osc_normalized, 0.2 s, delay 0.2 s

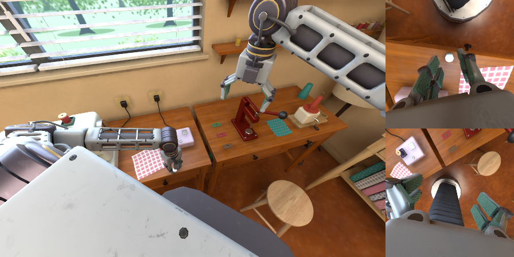R 502 79 454, 0 0 -100, 0 -100 0, 112. L 352 292 56, 0 0 -100, -94 34 0, 42. Camera 94 40 764, 56 31 -76, 48 -88 0

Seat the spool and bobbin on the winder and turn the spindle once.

[0.000, 0.000, 0.000, 0.000, 0.000, 0.000, -1.00, -0.005, -0.001, -0.052, 0.000, 0.000, 0.000, 0.25]
